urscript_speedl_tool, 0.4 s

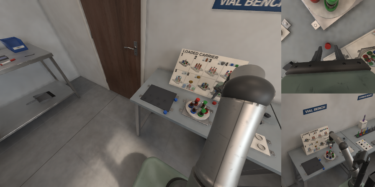R 539 511 426, 0 100 0, -47 0 88, 40. Base. Camera 557, 0 72 69, 100 0 0

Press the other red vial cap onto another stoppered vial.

speedl(in_tool([-0.008, -0.005, 0.017, 0.00, 0.01, -0.02]), a=5)
rq_move(162)
set_base([0.000, 0.000, 0.000])
